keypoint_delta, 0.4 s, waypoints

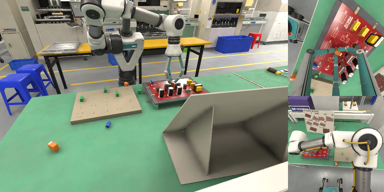R 157 361 739, 4 100 -8, 26 -9 -96, 11, tips 0 -10 197, 11 6 198, -12 6 198. Base. Camera 398, 0 53 85, 100 0 0

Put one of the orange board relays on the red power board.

R500498499499501505501500497t500498500i502501500m499501500
